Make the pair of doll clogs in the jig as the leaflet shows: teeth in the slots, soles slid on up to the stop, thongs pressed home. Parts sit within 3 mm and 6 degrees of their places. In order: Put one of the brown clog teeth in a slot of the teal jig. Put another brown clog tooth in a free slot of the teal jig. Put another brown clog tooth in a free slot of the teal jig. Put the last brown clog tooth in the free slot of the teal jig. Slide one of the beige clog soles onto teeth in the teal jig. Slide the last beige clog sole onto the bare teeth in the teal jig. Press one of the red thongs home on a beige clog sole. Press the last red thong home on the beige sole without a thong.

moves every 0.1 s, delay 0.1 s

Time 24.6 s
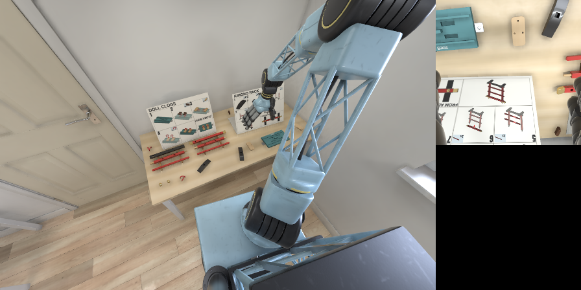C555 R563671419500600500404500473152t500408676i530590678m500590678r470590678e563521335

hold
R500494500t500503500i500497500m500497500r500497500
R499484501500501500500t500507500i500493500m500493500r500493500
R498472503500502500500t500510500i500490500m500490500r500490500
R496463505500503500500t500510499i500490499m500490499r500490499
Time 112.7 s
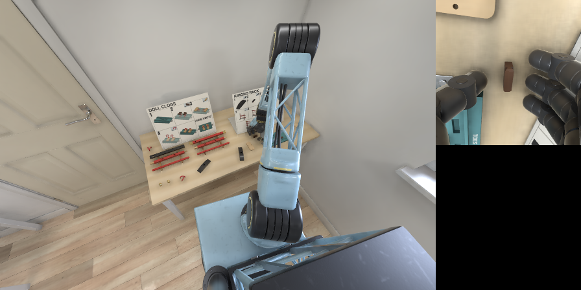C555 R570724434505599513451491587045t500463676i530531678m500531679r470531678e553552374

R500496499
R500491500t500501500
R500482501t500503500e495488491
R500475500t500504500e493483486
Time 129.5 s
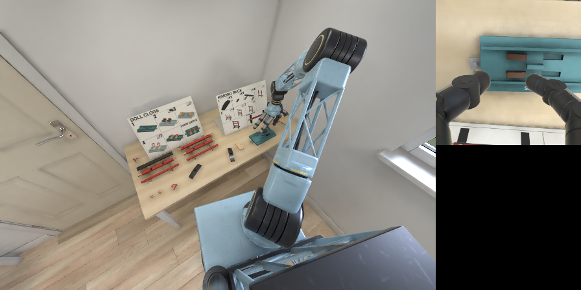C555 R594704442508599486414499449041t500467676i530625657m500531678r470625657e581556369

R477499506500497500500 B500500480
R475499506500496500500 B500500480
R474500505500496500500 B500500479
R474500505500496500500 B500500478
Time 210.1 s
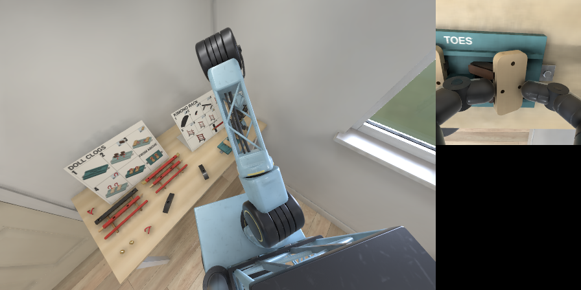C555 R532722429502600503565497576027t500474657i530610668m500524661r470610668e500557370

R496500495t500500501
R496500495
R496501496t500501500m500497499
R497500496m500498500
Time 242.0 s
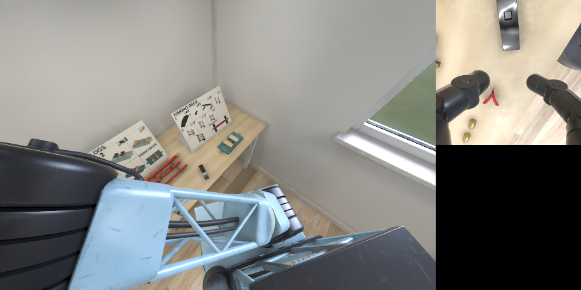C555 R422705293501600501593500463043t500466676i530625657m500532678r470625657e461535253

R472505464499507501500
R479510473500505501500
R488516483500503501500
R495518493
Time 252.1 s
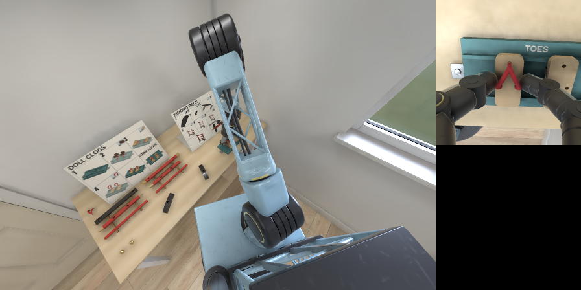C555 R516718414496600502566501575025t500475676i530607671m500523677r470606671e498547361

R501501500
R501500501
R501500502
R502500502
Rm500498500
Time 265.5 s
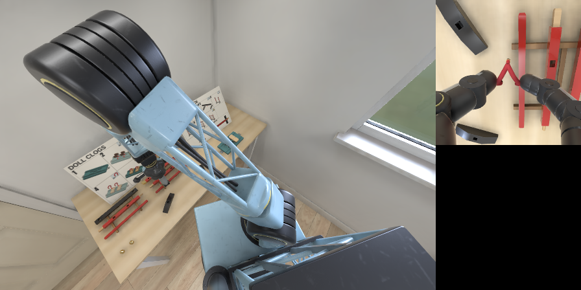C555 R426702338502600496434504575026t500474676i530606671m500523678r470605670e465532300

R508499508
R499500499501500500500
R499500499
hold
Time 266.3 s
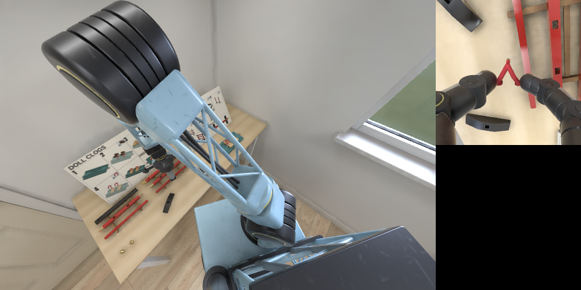C554 R435701346503600497446504584026t500475676i530606671m500523678r470605670e468531304

R552503544500524500500
R550503544500524500500
R550503544500524500500e514504529
R549501543500524500500
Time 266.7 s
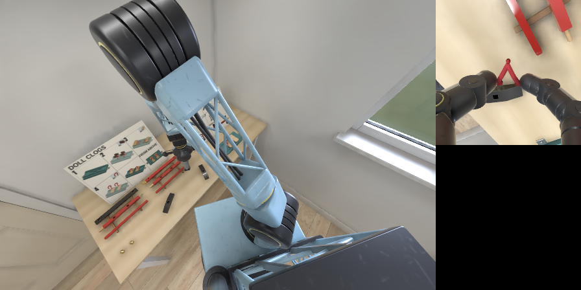C555 R456703363501600496479505598026t500475676i530606671m500523678r470605670e475531317

R547499541500523500500
R548498542501522500500
R549497543501522499500
R550497541500521499500
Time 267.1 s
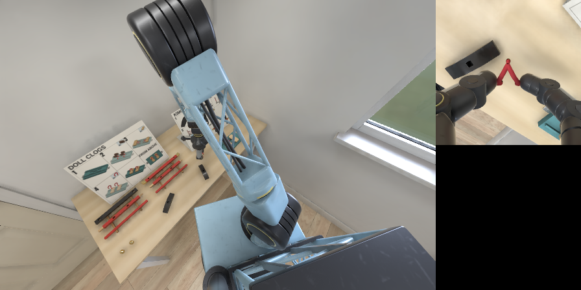C555 R476703381499600495513505599026t500475676i530606671m500523678r470605670e481532329

R550497539500520500500e513507525
R550500539500520500500e513510527
R548502541501519499500e513513528
R548501542501518499500e513514529
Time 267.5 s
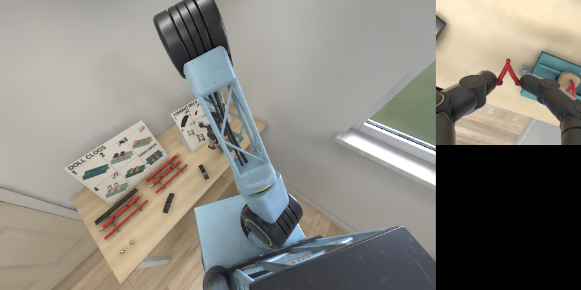C555 R497702398498600495542505591026t500475676i530606671m500523678r470605670e487535340

R547498543501517500500e513514528
R545499540501515500500
R540503535501513500500
R532511528500510500500
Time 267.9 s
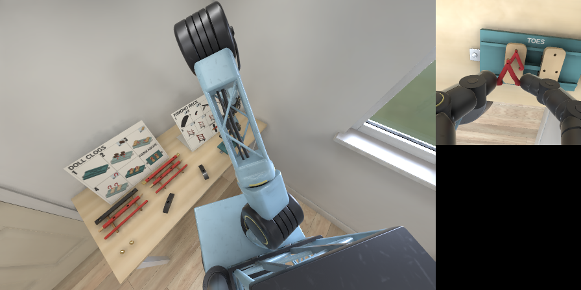C555 R517702415497600496563505577026t500475676i530606671m500523678r470605670e493541352

R525518521500507499500
R514522512
R505521504501501500500
R501516500
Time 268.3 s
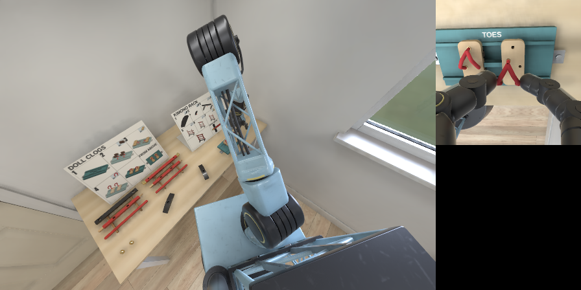C555 R528709425497600496571505570026t500475676i530606671m500523678r470605670e497549362

R501510500
R500504501
hold
hold
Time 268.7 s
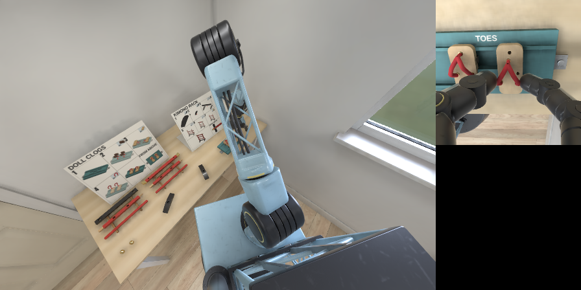C555 R528713425497600497571505570026t500475676i530606671m500523678r470605670e498552365

hold
hold
R500502501501500502500
R499504503501499503500
R500504504
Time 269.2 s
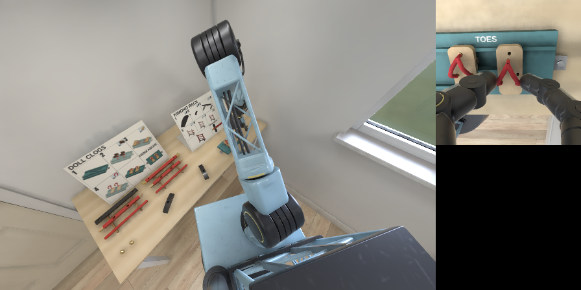C555 R528714425496600497571505570026t500475676i530606671m500523678r470605670e499552366

R500504502500499502500
hold
hold
hold
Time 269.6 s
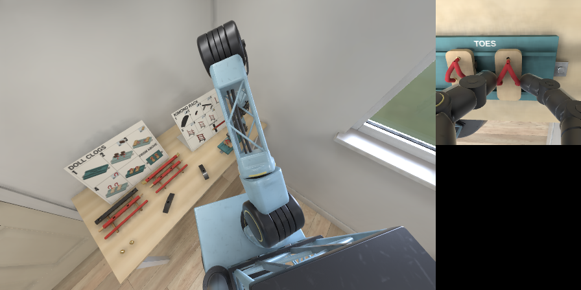C555 R528715426493600497570507571026t500475676i530606671m500523678r470605670e502553367

hold
hold
R500500501
hold
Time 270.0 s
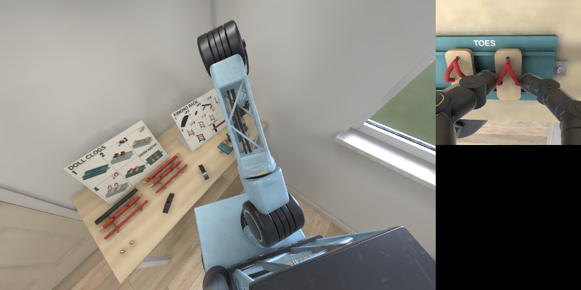C555 R528715426493600498570507571026t500475676i530606671m500523678r470605670e502552367

R500501500499500500500
R500502500
R500503500
R500503500
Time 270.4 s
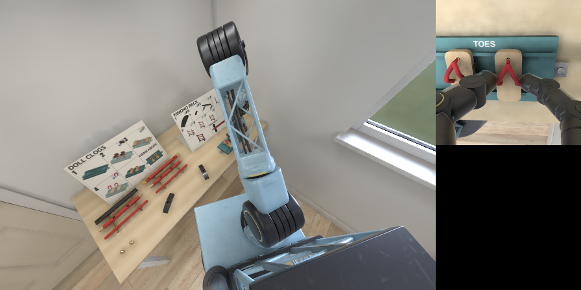C555 R528716426493600497570507571026t500475676i530606671m500523678r470605670e502553368

R500503500
R500504500
R500505500
R500505499
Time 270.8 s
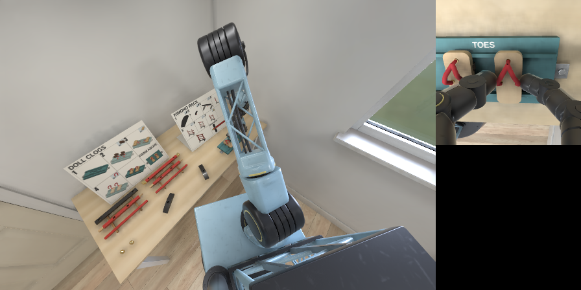C555 R528717427493600497570507571025t500475676i530606671m500523678r470605670e502554369

R500499500
hold
hold
hold
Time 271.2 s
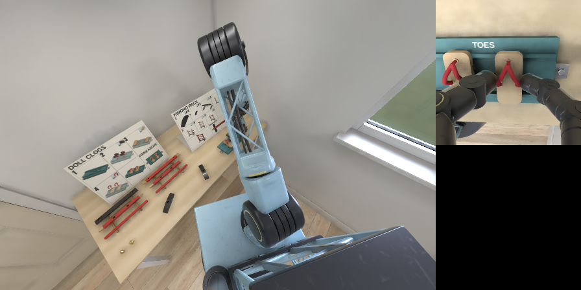C555 R528717427493600497570507571025t500475676i530606671m500523678r470605670e502554368

hold
hold
R500500499
R499500498
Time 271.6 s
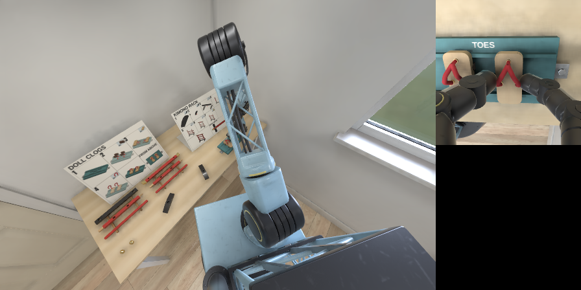C555 R528717426493600497570507571025t500475676i530606671m500523678r470605670e502554368

R498500498
R498500498
hold
hold
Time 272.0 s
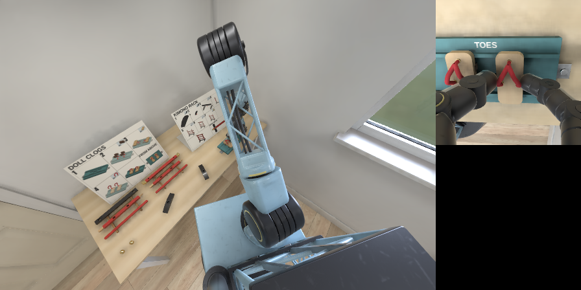C555 R527717426493600497570507571025t500475676i530606671m500524678r470605670e502554368

Rt500503499m500495499
Rt500501500m500498500
Rt500499500m500500499
Rm500500499
Rt500499500m500501500
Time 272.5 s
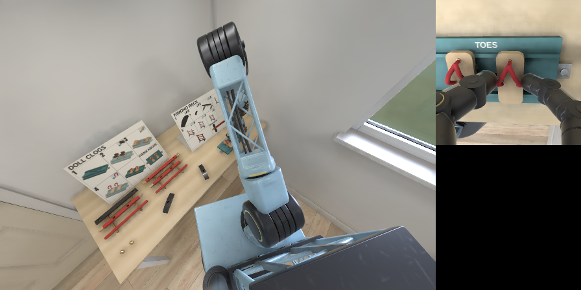C555 R527717426493600497570507571027t500475676i530606671m500525678r470605670e502553368

Rt500498500
Rt500496500m500503500
Rt500496500m500504500
Rm500503500
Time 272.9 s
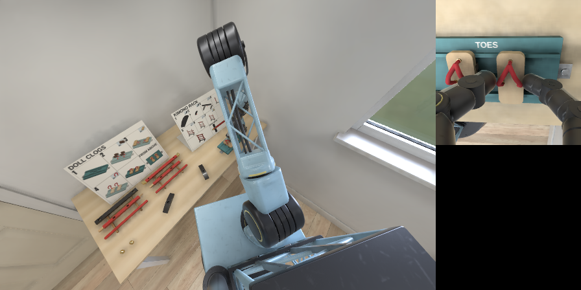C555 R527717426493600497570507571031t500473676i530606671m500527678r470605670e502554368

Rm500501500
Rt500498500i500509494r500509494
Rt500499500i500514490r500512492
Ri500514490r500512492
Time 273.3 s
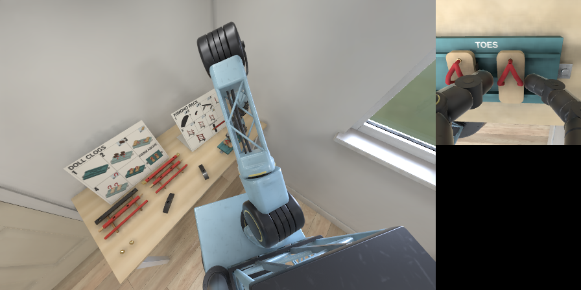C555 R527717426493600497570507571036t500470676i530608670m500529678r470607669e502554368

R500499500i500510492r500509494
R500498500i500506495r500507495
R500495500r500505496
R500492500i500502498
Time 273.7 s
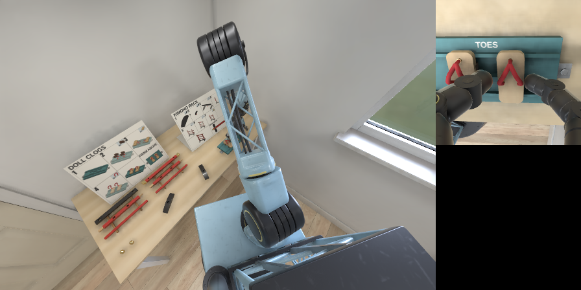C555 R527717426493600497570507571037t500469676i530622659m500529678r470622660e502553368

R500486500r500502498
R500480499
R500475499
R499475499
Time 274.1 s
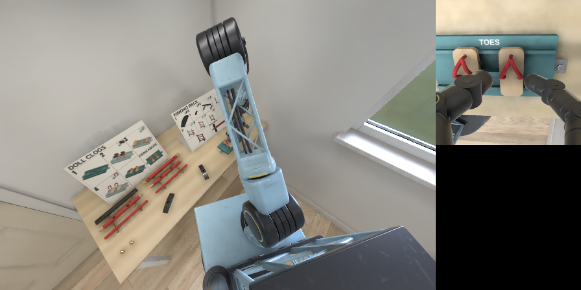C555 R527710426493600497570507571037t500469676i530624657m500529678r470624657e502548363

R499480499
R500486500
R501493501
hold
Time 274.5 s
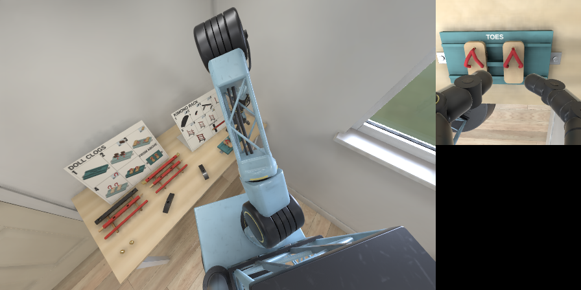C555 R527702425493600497570507571037t500469676i530624657m500529678r470625657e502545360

R500500500
hold
hold
R500491497t500497500m500503500
R500481494t500493500m500506500
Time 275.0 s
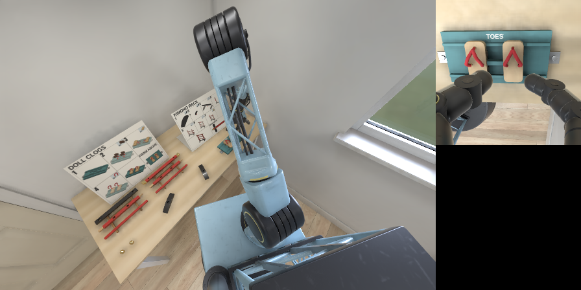C555 R527702426493600497570507571037t500469676i530624657m500529678r470625657e502544359

R502470490t500490500m500509500
R504464488t500489500m500510500e501478474
R504465488t500488500m500511500e500479474
R502469489t500488500m500511500
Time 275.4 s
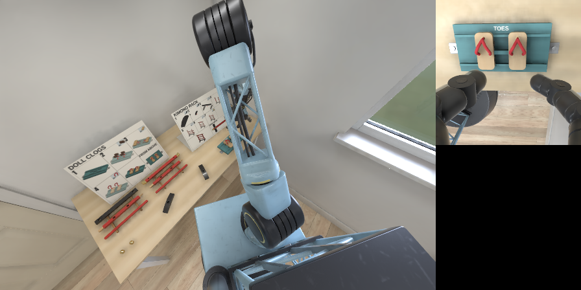C555 R528691422493600497570507571054t500460676i530624657m500538678r470625657e502537351

R501478492t500488500m500512500
R500485495t500489500m500511500
R500493498
hold
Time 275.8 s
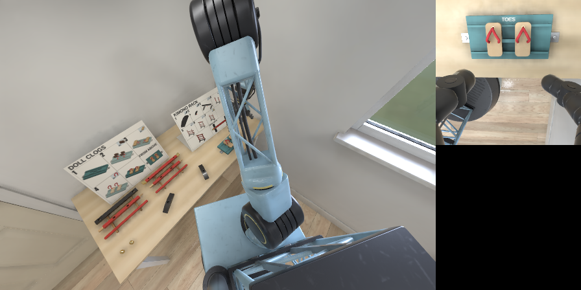C555 R528681418493600497570507571082t500447677i530624657m500552678r470625657e503530343

Rt500498499
R500500500
hold
hold
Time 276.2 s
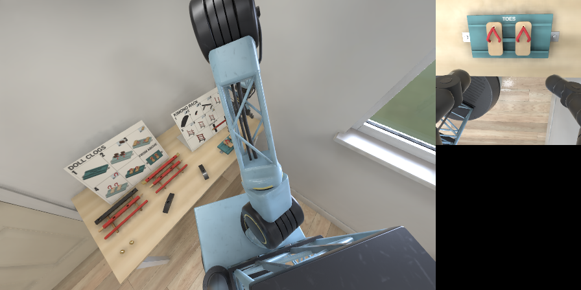C555 R528680418493600497570507571089t500443676i530624657m500555678r470625657e503530343

hold
hold
hold
hold
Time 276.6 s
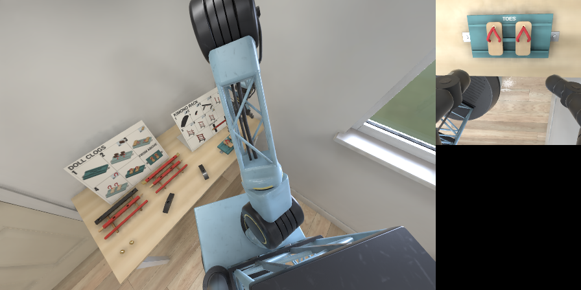C555 R528680418493600497570507571089t500443676i530624657m500555678r470625657e503530343

hold
hold
hold
hold
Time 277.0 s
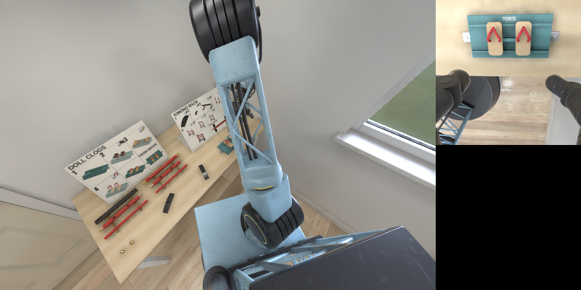C555 R528680418493600497570507571089t500443676i530624657m500555678r470625657e503530343

done
